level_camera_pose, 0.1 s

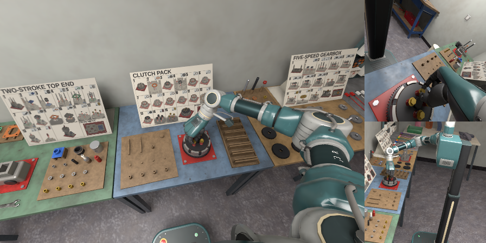R 54 624 359, 1 100 0, -83 1 -56, 0, tips 15 35 124, 16 57 125, 6 44 69, -10 40 61, -21 40 55. Base. Head -11 53. Camera 1527, 0 80 60, 100 0 0
R513656340501600500417501444000t500500500i500500500m500500500r500500500l500500500 B500500500 E500500

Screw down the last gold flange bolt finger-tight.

R513656340500600501401500486000t501512496i501489496m500500498r500500498l500500499
